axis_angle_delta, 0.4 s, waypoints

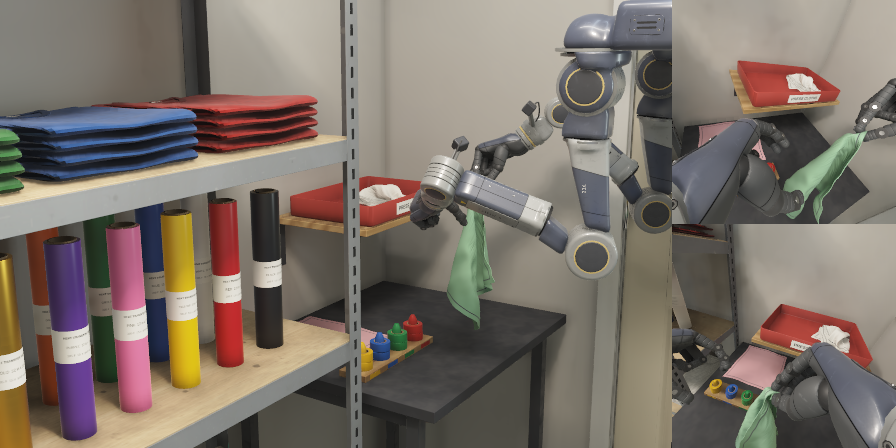R 408 -8 1151, 12 47 -87, 99 0 14, 0, tips 15 36 125, 24 50 126, 4 49 127, -10 43 56, -22 42 51. L 410 131 1099, -10 -76 -64, -99 13 0, 60, tips 15 -9 124, 24 -84 126, 6 -84 125, -10 -40 66, -21 -39 59. Base. Camera -461 1659 1490, 59 -77 -22, -80 -61 -2

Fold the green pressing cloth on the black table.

right position: 0.0 0.0 0.0; thumb: 0.2 2.2 -0.8; index: -0.3 -1.0 -0.4; middle: 0.1 -1.1 -0.6; ring: 0.0 0.0 0.0; little: 0.0 0.0 0.0
left gripper: 6.0; thumb: 0.0 0.0 0.0; index: 0.0 0.0 0.0; middle: -0.1 0.0 0.0; ring: 0.0 0.0 0.0; little: 0.0 0.0 0.0
base: 0.0 0.0 0.0
